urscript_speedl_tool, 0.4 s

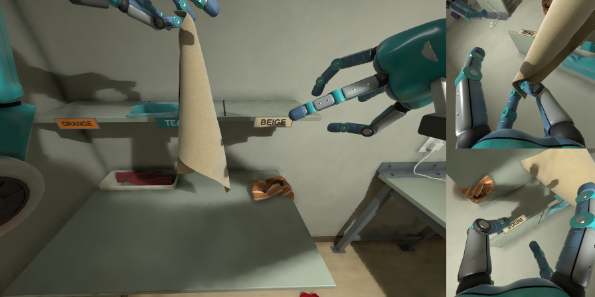R 173 74 243, -38 67 64, -33 -74 58, 50, tips 0 -32 123, 96 0 108, 0 31 123, -96 0 108. L -60 -50 306, 70 47 54, -38 88 -29, 0, tips 0 4 125, 75 0 122, 0 -5 127, -75 0 122. Base. Head 3 32. Camera 1294, 0 53 85, 100 0 0

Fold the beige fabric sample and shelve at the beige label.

speedl(in_tool([0.000, 0.000, 0.000, 0.00, 0.00, 0.00]), a=5) # right
rq_move(155) # right
set_thumb([0.000, 0.000, 0.000]) # right
set_index([0.000, 0.000, 0.000]) # right
set_middle([0.000, 0.000, 0.000]) # right
set_ring([0.000, 0.000, 0.000]) # right
speedl(in_tool([0.000, 0.000, 0.000, 0.00, 0.00, 0.00]), a=5) # left
rq_move(255) # left
set_thumb([0.000, 0.000, 0.000]) # left
set_index([0.000, 0.000, 0.000]) # left
set_middle([0.000, 0.000, 0.000]) # left
set_ring([0.000, 0.000, 0.000]) # left
set_base([0.000, 0.000, 0.000])
set_head([0.00, 0.00])
